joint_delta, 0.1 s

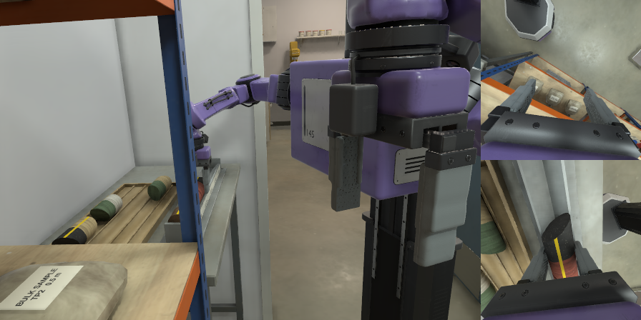R joints 98 92 70 134 -68 -98 7, 353 -331 56, 0 0 -100, -92 40 0, 51. L joints 134 97 77 126 0 -164 108, 329 400 270, 0 0 -100, 0 100 0, 94. Torso joints 758. Base. Camera 527 618 403, -30 -91 -27, -94 33 -5

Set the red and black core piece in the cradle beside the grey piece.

R500492500498501504506490 L500500499499499500499500 B500500500
